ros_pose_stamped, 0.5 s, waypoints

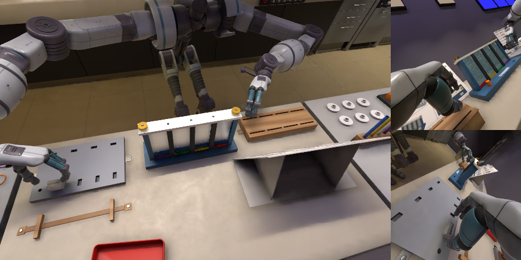R 684 -769 62, 18 -1 -98, 17 98 2, 67, tips 21 14 153, 30 101 155, 6 101 154. L 700 -2 76, 51 -46 -73, -55 49 -68, 31, tips 21 -32 153, 30 -83 155, 6 -84 155. Camera 1136 -459 669, -57 27 -78, 40 91 2
right_pose: {position: {x: 0.6841, y: -0.7687, z: 0.0615}, orientation: {x: 0.087, y: 0.992, z: 0.004, w: 0.090}}
right_gripper: {position: 0.0667}
right_thumb: {thumb_x: 0.0211, thumb_y: 0.0142, thumb_z: 0.1533}
right_index: {index_x: 0.0297, index_y: 0.1013, index_z: 0.1548}
right_middle: {middle_x: 0.0059, middle_y: 0.1014, middle_z: 0.1544}
left_pose: {position: {x: 0.6998, y: -0.0018, z: 0.0758}, orientation: {x: -0.381, y: 0.849, z: -0.335, w: 0.149}}
left_gripper: {position: 0.0310}
left_thumb: {thumb_x: 0.0212, thumb_y: -0.0321, thumb_z: 0.1531}
left_index: {index_x: 0.0301, index_y: -0.0833, index_z: 0.1545}
left_middle: {middle_x: 0.0059, middle_y: -0.0837, middle_z: 0.1547}

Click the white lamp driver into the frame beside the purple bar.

right_pose: {position: {x: 0.6845, y: -0.7702, z: 0.0501}, orientation: {x: 0.087, y: 0.992, z: 0.003, w: 0.090}}
right_gripper: {position: 0.0569}
right_thumb: {thumb_x: 0.0216, thumb_y: 0.0195, thumb_z: 0.1533}
right_index: {index_x: 0.0297, index_y: 0.0982, index_z: 0.1548}
right_middle: {middle_x: 0.0059, middle_y: 0.0990, middle_z: 0.1544}
left_pose: {position: {x: 0.6999, y: -0.0018, z: 0.0758}, orientation: {x: -0.381, y: 0.849, z: -0.335, w: 0.149}}
left_thumb: {thumb_x: 0.0214, thumb_y: -0.0319, thumb_z: 0.1532}
left_middle: {middle_x: 0.0059, middle_y: -0.0835, middle_z: 0.1547}
